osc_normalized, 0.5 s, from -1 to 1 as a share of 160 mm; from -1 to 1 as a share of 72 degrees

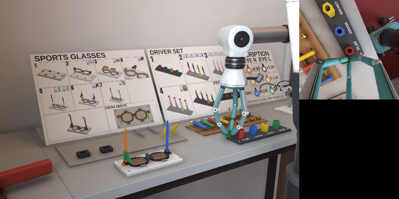R 366 -152 30, 0 0 -100, -50 86 0, 9, tips 0 -11 200, 9 5 200, -10 6 200. Camera -278 584 369, 81 -54 -24, -55 -83 0

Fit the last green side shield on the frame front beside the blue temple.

[0.004, 0.002, 0.119, 0.000, 0.000, 0.000, 1.00, 0.000, 0.037, -0.011, -0.018, -0.008, -0.016, 0.051, -0.033, -0.025]
